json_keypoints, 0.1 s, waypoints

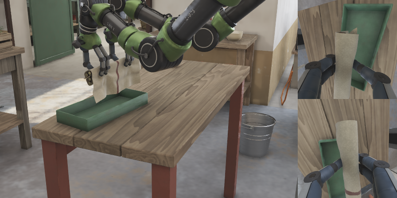R 654 -73 159, -34 0 -94, -94 0 34, 12, tips 0 -14 144, 12 15 146, -12 15 146. L 652 78 158, -34 0 -94, 94 1 -34, 14, tips 0 14 144, 12 -16 147, -12 -17 146. Base. Camera -221 1077 511, 52 -79 -33, -84 -55 -1
{"right": {"points": [695.5, -72.9, 272.2, 669.4, -72.8, 153.9, 639.1, -72.9, 165.0], "thumb": [0.0, -14.2, 144.2], "index": [11.5, 15.2, 145.9], "middle": [-11.5, 15.1, 145.7]}, "left": {"points": [692.9, 78.6, 271.2, 668.2, 78.6, 152.5, 636.3, 78.3, 164.0], "thumb": [0.0, 14.2, 144.4], "index": [11.5, -16.3, 146.6], "middle": [-11.5, -17.4, 146.2]}, "base": [0.0, 0.0, 0.000]}

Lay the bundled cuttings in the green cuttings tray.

{"right": {"points": [694.4, -73.9, 272.8, 663.7, -73.5, 156.3, 644.7, -73.6, 163.1], "thumb": [0.0, -6.8, 141.3], "index": [11.5, 10.2, 143.7], "middle": [-11.5, 9.4, 143.9]}, "left": {"points": [691.9, 78.4, 271.9, 662.3, 78.2, 155.1, 642.2, 78.0, 162.2], "thumb": [0.0, 6.7, 141.6], "index": [11.5, -10.2, 144.3], "middle": [-11.5, -10.6, 144.0]}, "base": [0.0, -0.4, -0.001]}
